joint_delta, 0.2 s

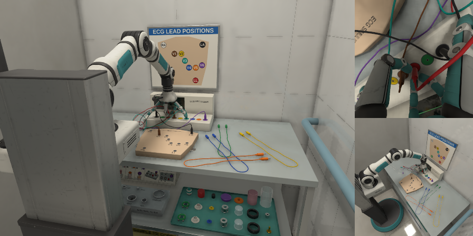R joints 4 61 61 0 58 -4, 751 -51 72, 0 0 -100, 100 -1 0, 21, tips 0 -19 133, 112 -37 130, 11 15 133, -10 14 133, -112 -36 129. Torso joints 753. Base. Camera -583 -429 570, 91 22 -35, 23 -97 -3

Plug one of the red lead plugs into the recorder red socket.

R499488502500511501499t500501500i500500500m500500500r500500500l501500501 B500500500
